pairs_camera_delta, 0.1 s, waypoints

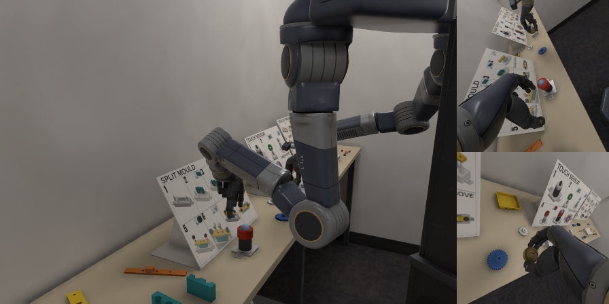R 258 118 1375, 0 97 23, -33 -22 92, 32, tips 15 23 124, 24 69 125, 6 71 125, -10 43 56, -22 42 51. L 16 159 990, 0 97 24, -27 23 -93, 67, tips 15 -6 125, 24 -88 126, 6 -88 126, -10 -40 66, -22 -39 59. Base. Camera 580, 0 -97 -23

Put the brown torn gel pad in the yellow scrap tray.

R: position x=+20 y=+1 z=-6 rotation rx=-0.1 ry=+3.7 rz=+0.9 grip=-14 thumb thumb_x=+1 thumb_y=+16 thumb_z=-4 index index_x=-1 index_y=-10 index_z=-2 middle middle_x=+1 middle_y=-8 middle_z=-2 ring ring_x=+0 ring_y=-1 ring_z=+1 little little_x=+1 little_y=+0 little_z=+0 | L: position x=+0 y=+1 z=+0 rotation rx=+0.0 ry=+0.8 rz=+0.2 grip=-1 thumb thumb_x=+0 thumb_y=+0 thumb_z=+0 middle middle_x=+0 middle_y=+0 middle_z=+0 ring ring_x=+0 ring_y=+0 ring_z=+0 little little_x=+0 little_y=+0 little_z=+0 | base forward=+4 left=-21 turn_left=+3.2
